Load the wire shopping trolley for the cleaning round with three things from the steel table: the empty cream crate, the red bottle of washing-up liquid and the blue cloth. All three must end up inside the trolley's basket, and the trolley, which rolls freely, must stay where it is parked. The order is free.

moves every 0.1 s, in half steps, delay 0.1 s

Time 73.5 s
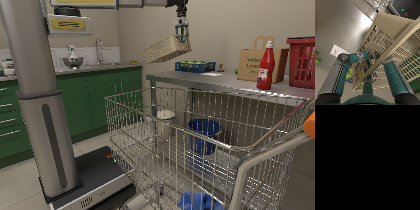C518 R544489565501600500427501569000t500491645i504504646m495504646e518427563

R510500374501504498500
R506500366
R500498361498502499500
R496500355498504499500
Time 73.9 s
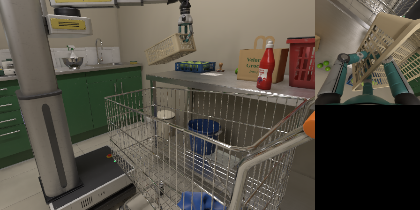C518 R546489538503600500429502570000t500491645i504504646m495504646e519427541

R489500352498504499500
R482500351498504499500
R473498352
R468498355497504500500
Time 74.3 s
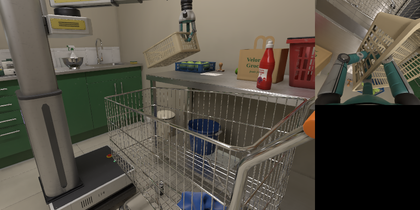C518 R544489508505600498431505572000t500491645i504504646m495504646e517427516

R463498359497504500500
R459500363497504500500
R454500370499504502500
R452500378499504502500
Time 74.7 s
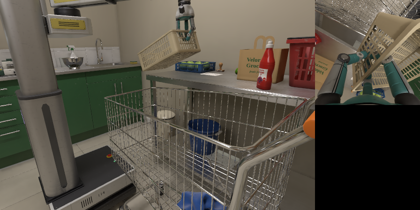C518 R536489479506600496433508573000t500491645i504504646m495504646e510427492

R450500387
R450500397497502500500
R451500408497502500500
R455500422499502502500
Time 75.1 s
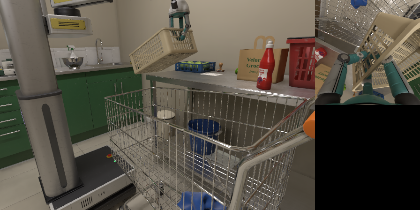C518 R525489453507600493434510575000t500491645i504504646m495504646e498427469

R459500433499502502500
R464500443
R470500455499502502500
R477500468
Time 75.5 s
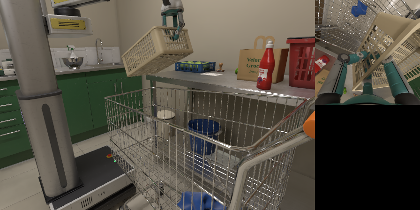C518 R518489442507599492435511575000t500491645i505504646m495504646e493427461

R485500480
R492500491
hold
R500500500
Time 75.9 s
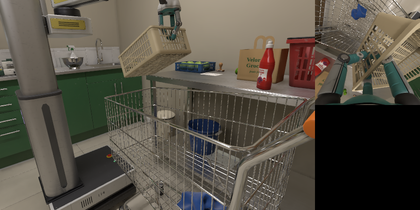C518 R516489438507599491435511575000t500491645i504504646m495504646e490427457

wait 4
R499500502
hold
hold
hold
R500502500
R500506500e501508498
R500512500e501514498
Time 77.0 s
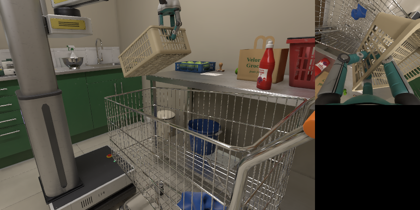C518 R516489438507599491435511575000t500491645i504504646m495504646e490427457

R500520500e500522500
R500528500e500530500
R499534502e500536500
R499540502e500540500
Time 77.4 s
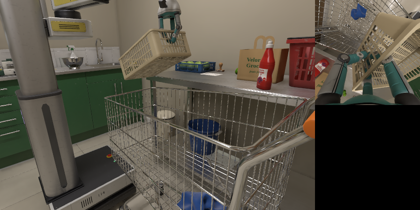C518 R516492438507599491435511575000t500491645i504504646m495504646e490431457

R500546500e501544498
R500552500e503546497
R500558500e503546497
R499558502e503546497
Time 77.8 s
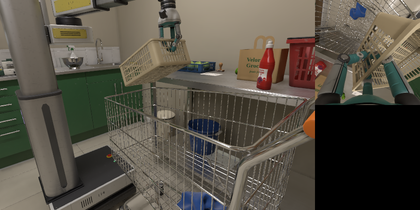C518 R516501438507599491435511575000t500491645i504504646m495504646e490440457

R500556500e500546497
R500558500e500546497
R500558500e500546497
R499558502e500546497
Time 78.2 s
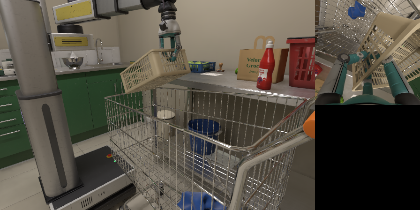C518 R516511438507599492435511575000t500491645i504504646m495504646e490450457

R499556502e501546498
R500556500e501546498
R500556500e501546498
R500556500e500546497
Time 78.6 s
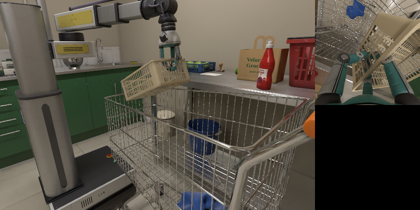C518 R516521438507599492435511575000t500491645i504504646m495504646e490460457

R500556500e500546497
R500558500e500546497
R498558499e500546497
R497558500e500546497
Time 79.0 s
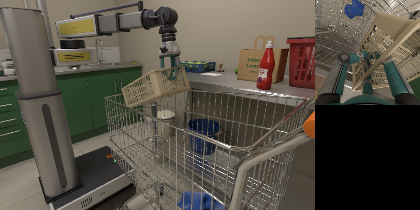C518 R516531438507599492435511575000t500491645i504504646m495504646e490470457

R499556502e500546500
R500556500e501546498
R500558500e501546498
R500558500e501546498
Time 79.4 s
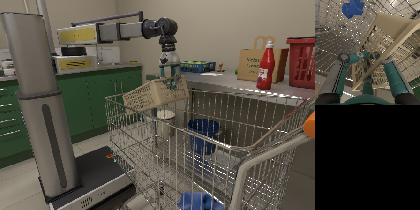C518 R516541438507599492435511575000t500491645i504504646m495504646e490480457

R499558502e501546498
R500558500e501546498
R500558500e501546498
R500558500e501546498
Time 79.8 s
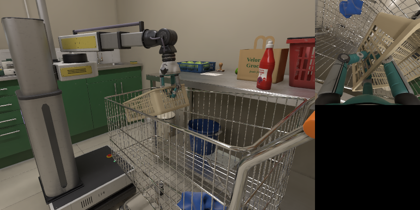C518 R516551438507599492435511575000t500491645i504504646m495504646e490490457

R500558500e501546498
R500558500e501546498
R500558500e501546498
R499558502e501546498
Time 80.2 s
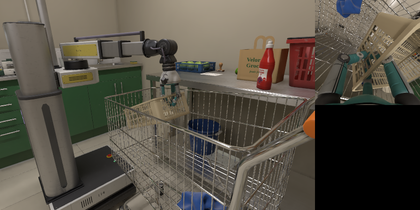C518 R516563438507599492435511575000t500491645i504504646m495504646e490503457

R499556502e500546500
R500556500e501546498
R500556500e501546498
R500558500e501546498
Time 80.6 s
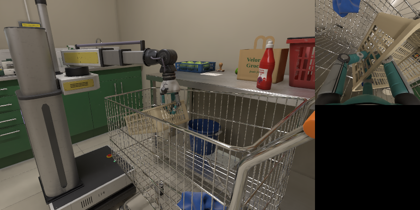C518 R516573438507599492435511575000t500491645i504504646m495504646e490513457

R500558500e501546498
R500554500e501546498
R500548500e500546500
R499540502e497542500
